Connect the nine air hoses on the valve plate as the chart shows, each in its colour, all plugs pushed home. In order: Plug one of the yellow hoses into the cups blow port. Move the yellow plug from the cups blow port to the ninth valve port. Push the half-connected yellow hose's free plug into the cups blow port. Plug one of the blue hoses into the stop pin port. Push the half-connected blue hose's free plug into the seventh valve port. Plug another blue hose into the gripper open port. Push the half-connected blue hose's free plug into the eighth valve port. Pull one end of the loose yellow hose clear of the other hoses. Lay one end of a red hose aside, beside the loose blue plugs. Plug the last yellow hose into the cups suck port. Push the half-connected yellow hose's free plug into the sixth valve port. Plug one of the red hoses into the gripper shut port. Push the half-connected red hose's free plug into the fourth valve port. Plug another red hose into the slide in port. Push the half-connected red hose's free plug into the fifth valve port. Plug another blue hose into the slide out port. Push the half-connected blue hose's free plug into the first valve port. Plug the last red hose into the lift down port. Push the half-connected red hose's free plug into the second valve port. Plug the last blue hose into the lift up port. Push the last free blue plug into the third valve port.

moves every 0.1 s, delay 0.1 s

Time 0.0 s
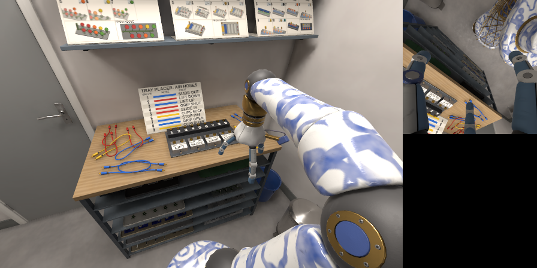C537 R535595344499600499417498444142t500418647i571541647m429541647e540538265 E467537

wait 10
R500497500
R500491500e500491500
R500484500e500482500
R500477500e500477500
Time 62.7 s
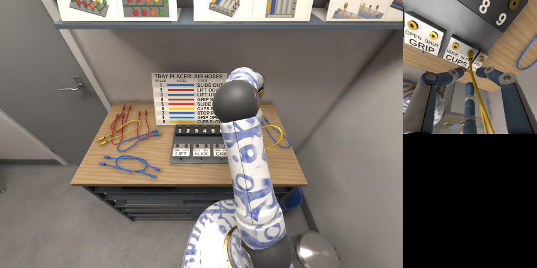C550 R558642377513598483599487501026t500479646i518511646m482510647e518553318 E500550

hold
hold
R491493495500491503500t500495500i504502500m496503499
R483487491500482507500
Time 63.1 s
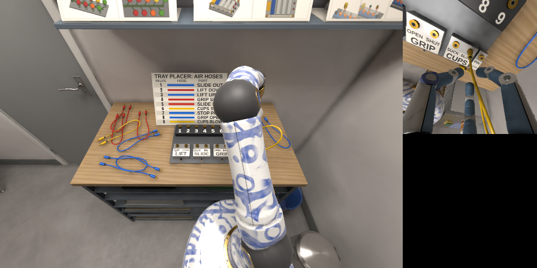C550 R557642377513598483599487502026t500479646i518511646m482510647e518551316 E500550

R483487485500479509500m496503500
R488492482500479509500i502501500
R492497479501479509500
R496501476501479509500
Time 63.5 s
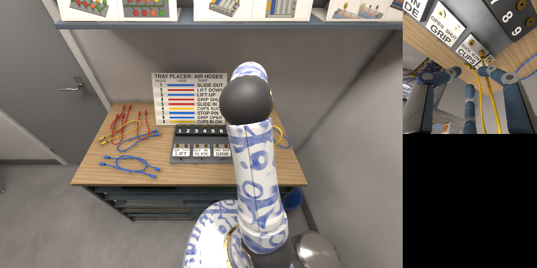C550 R550638371505599486595499532035t500474646i522513646m478513647e522543307 E500550

R499505475501479508500
R501509476501479508500
R504515476502479508500
R506520477502479508500
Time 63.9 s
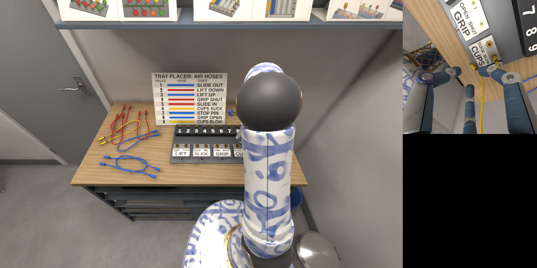C550 R549641361497599489579509560036t500474646i523513646m478513647e528538300 E500550

R507520482502483506500
R506517487502488504500
R503510493501493503500
hold
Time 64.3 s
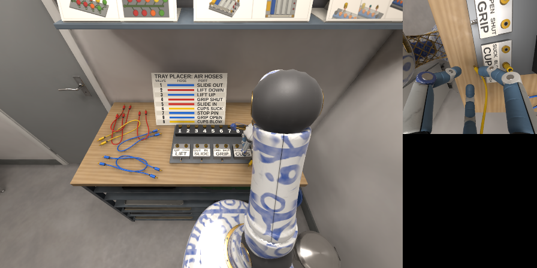C550 R551648354492599491563512577036t500474646i523513646m478513647e531538299 E500550

R501500500500500500500
hold
R502501501500502500500t500502500i498499500m502498500
R509505504500508501500t500503499i496498498m505497498
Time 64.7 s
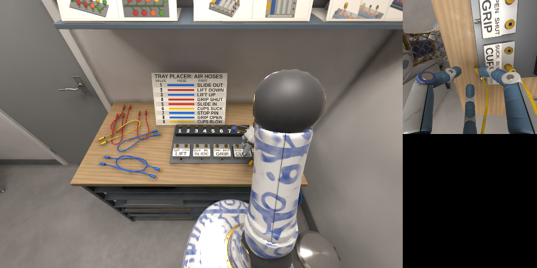C550 R551649354491599491563513577036t500474646i523513646m478513647e531538300 E500550

R518509508499514501500t500514495i482490492m518489491
R523512510499517501500t500502500i498499500m502499500
R524514510499517501500t500510496i488493494m512493494
R521518509499514501500t500495503i507504504m492504504e505515524
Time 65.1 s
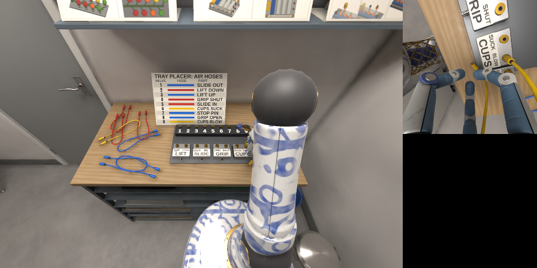C550 R559653357488599492576515563016t500482644i513508643m487507643e534542308 E500550

R516521508500509501500
R510519506
R507514503500501500500m496503502
R503507501
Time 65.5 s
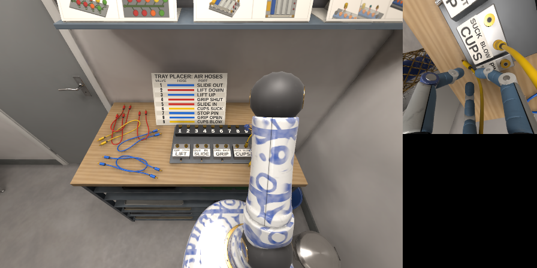C550 R565661360486599492583516554026t500479646i518510646m482510646e536548316 E500550

hold
hold
hold
hold
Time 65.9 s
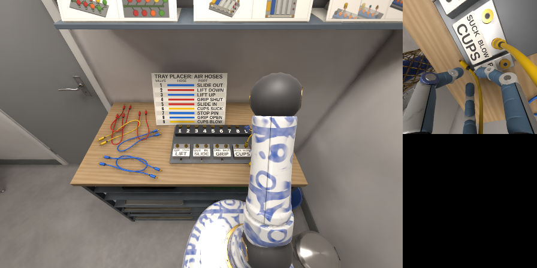C550 R566662360486599492583516554027t500478647i519511646m481511646e536548316 E500550

R502507502502500497500
R503513504503500495500
R502510503
hold
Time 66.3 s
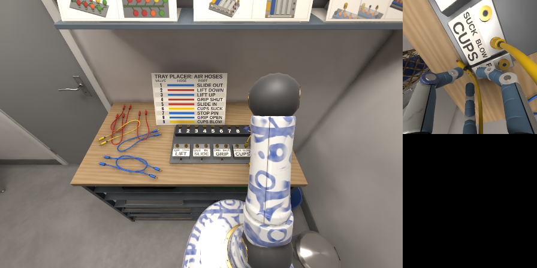C550 R567665361490599494583512554028t500478647i519511646m481511646e535549317 E500550

hold
hold
R500500500
Rt500505501i497498501m503498501
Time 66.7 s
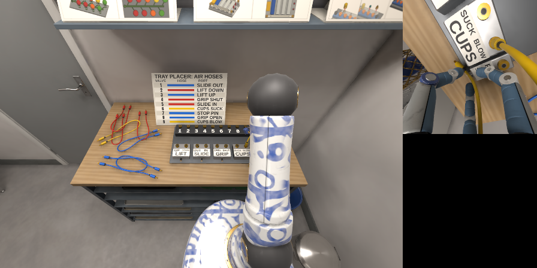C550 R567666361490599495583511554027t500478647i519511646m481511646e535549317 E500550

hold
Rt500505500
Rt500503499i497498500m503498500
Ri497498500m503498500
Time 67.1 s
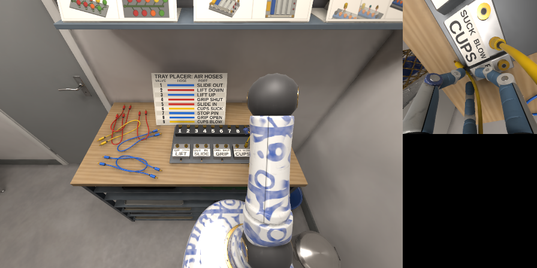C550 R567666361490599495583511554020t500483647i516509647m484509647e535549317 E500550

Ri497498500m503498500
Ri497498500m503498500
Ri497498500m503498500
Ri497499500m503498500
